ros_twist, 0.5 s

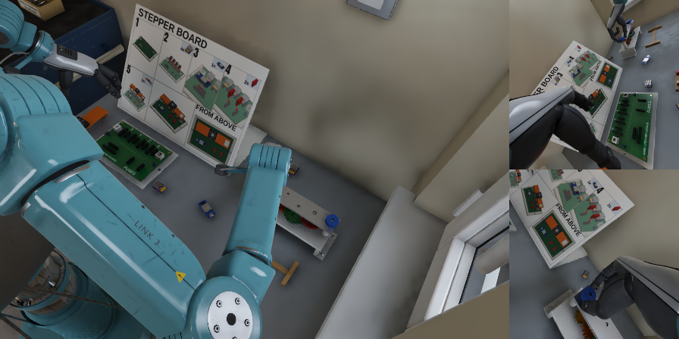R 334 -466 117, 0 0 -100, 100 4 0, 11, tips 14 29 124, 17 66 125, 7 44 70. L 367 -15 180, 0 0 -100, -59 80 0, 96, tips 15 12 123, 21 -106 124, 4 -106 125. Base. Camera -119 -539 786, 57 12 -81, 31 -95 7

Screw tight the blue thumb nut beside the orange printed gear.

right_twist: {linear: {x: 0.000, y: 0.000, z: 0.000}, angular: {x: 0.00, y: 0.00, z: 0.00}}
right_gripper: {position: 0.019}
right_thumb: {thumb_x: -0.015, thumb_y: -0.027, thumb_z: 0.003}
right_index: {index_x: 0.006, index_y: 0.027, index_z: 0.004}
right_middle: {middle_x: 0.000, middle_y: 0.000, middle_z: 0.000}
left_twist: {linear: {x: 0.000, y: 0.000, z: 0.000}, angular: {x: 0.00, y: 0.00, z: 0.00}}
left_gripper: {position: 0.096}
left_thumb: {thumb_x: 0.000, thumb_y: 0.000, thumb_z: 0.000}
left_index: {index_x: 0.000, index_y: 0.000, index_z: 0.000}
left_middle: {middle_x: 0.000, middle_y: 0.000, middle_z: 0.000}
cmd_vel: {linear: {x: 0.000, y: 0.000}, angular: {z: 0.000}}
